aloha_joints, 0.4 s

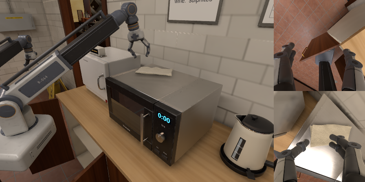R joints 57 121 272 0 -104 38, 410 -728 1295, 15 -24 -96, -11 -97 22, 54, tips 0 -36 145, 12 35 147, -12 34 146. L joints 0 105 234 0 -105 90, 683 169 1098, 0 0 -100, 0 -100 0, 126, tips 0 75 145, 12 -74 147, -12 -74 147. Torso joints 668. Camera -491 -765 1520, 89 6 -46, 6 -100 -1
[0.000, 1.826, 0.234, 0.000, -1.828, 1.571, 1.00, 0.000, 0.075, 0.145, 0.012, -0.074, 0.147, -0.012, -0.074, 0.147, 0.998, 2.107, 0.272, -0.003, -1.822, 0.667, 0.42, 0.000, -0.036, 0.145, 0.012, 0.035, 0.147, -0.012, 0.034, 0.146, 0.668]

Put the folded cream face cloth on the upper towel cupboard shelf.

[0.000, 1.826, 0.234, 0.000, -1.828, 1.571, 1.00, 0.000, 0.075, 0.145, 0.012, -0.074, 0.147, -0.012, -0.074, 0.147, 1.004, 2.095, 0.272, 0.006, -1.829, 0.671, 0.43, 0.000, -0.036, 0.145, 0.012, 0.035, 0.147, -0.012, 0.035, 0.146, 0.668]
